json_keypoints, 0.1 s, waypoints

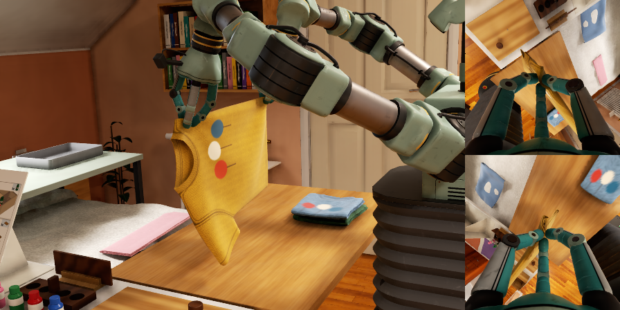R 539 -52 396, 36 0 -93, -93 0 -36, 6, tips 0 -7 145, 10 8 147, -10 8 147. L 539 325 396, 36 0 -93, 93 0 36, 7, tips 0 7 145, 11 -9 147, -10 -9 147. Base. Camera -106 1273 558, 48 -85 -21, -87 -49 -5
{"right": {"points": [496.3, -51.5, 508.4, 551.5, -52.1, 401.1, 527.4, -52.1, 391.8], "thumb": [0.0, -6.6, 145.5], "index": [9.5, 8.5, 146.6], "middle": [-10.4, 8.4, 147.0]}, "left": {"points": [495.9, 324.9, 507.7, 551.7, 324.9, 400.6, 526.4, 324.8, 390.8], "thumb": [0.0, 7.0, 145.3], "index": [10.5, -9.1, 147.1], "middle": [-9.9, -9.4, 146.9]}, "base": [0.0, 0.0, 0.000]}

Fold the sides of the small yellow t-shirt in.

{"right": {"points": [520.9, -65.3, 507.8, 571.7, -66.4, 398.6, 552.9, -66.3, 391.7], "thumb": [0.0, -1.0, 142.5], "index": [10.6, 5.9, 146.7], "middle": [-10.6, 5.9, 146.7]}, "left": {"points": [520.7, 311.2, 507.0, 571.9, 311.2, 398.0, 553.1, 311.1, 391.1], "thumb": [0.0, 1.5, 142.6], "index": [9.7, -5.8, 146.8], "middle": [-9.7, -5.8, 146.8]}, "base": [0.0, 0.0, 0.001]}
